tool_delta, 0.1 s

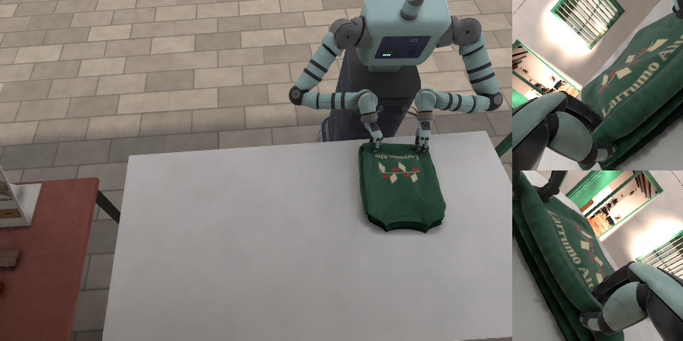R 448 1227 800, -1 94 -34, 29 -32 -90, 14, tips 13 25 105, 18 51 106, 4 51 106. L 632 1226 797, -1 94 -34, 2 34 94, 17, tips 13 -24 105, 17 -52 105, 3 -54 105. Base. Camera 1284, -3 87 50, 100 4 0

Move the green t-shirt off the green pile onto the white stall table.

R500502501500500500486t500506500i500492499m500493499 L500499501500500500483t500495500i500505500m500505500 B500500500
